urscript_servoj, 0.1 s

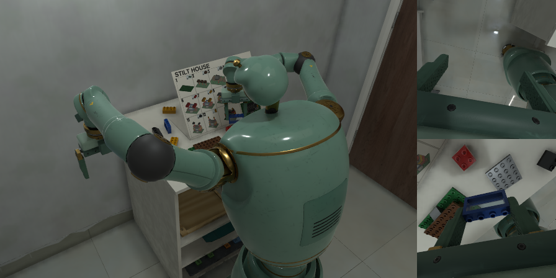R joints 121 36 -95 108 -106 112 70, 479 -136 120, -19 1 -98, -56 -82 10, 63. L joints 50 141 -27 120 164 -98 31, 327 467 254, 0 0 -100, 0 -100 0, 110. Torso joints 145. Base. Camera -439 650 926, 65 -46 -61, -56 -83 2
servoj([2.1168, 0.6312, -1.6597, 1.8885, -1.8503, 1.9587, 1.2164]) # right
rq_move(109) # right
servoj([0.8694, 2.4604, -0.4648, 2.0900, 2.8591, -1.7131, 0.5340]) # left
rq_move(0) # left
set_torso([0.145])
set_base([0.000, 0.000, 0.0000])

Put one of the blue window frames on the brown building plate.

servoj([2.1099, 0.4952, -1.6582, 1.8778, -1.8575, 1.9480, 1.1860]) # right
rq_move(132) # right
servoj([0.8699, 2.4597, -0.4656, 2.0893, 2.8595, -1.7133, 0.5333]) # left
